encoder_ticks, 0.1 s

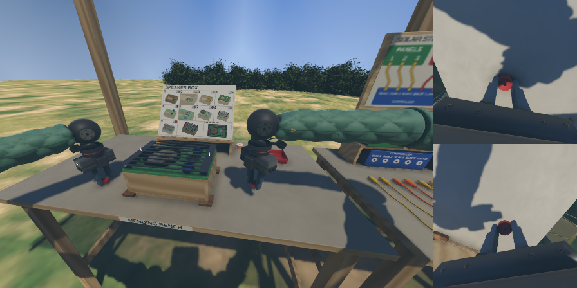R joints 108 44 -94 129 -75 89 -42, 553 -96 67, 0 0 -100, -80 -60 0, 27. L joints 103 83 -95 121 95 -96 107, 593 496 16, 0 0 -100, 93 -37 0, 27. Torso joints 455. Camera 151 9 397, 90 6 -42, 7 -100 0
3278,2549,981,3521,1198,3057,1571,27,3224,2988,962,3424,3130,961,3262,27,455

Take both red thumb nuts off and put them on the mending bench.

3272,2570,961,3539,1179,3044,1673,15,3224,2988,961,3424,3130,962,3262,15,455
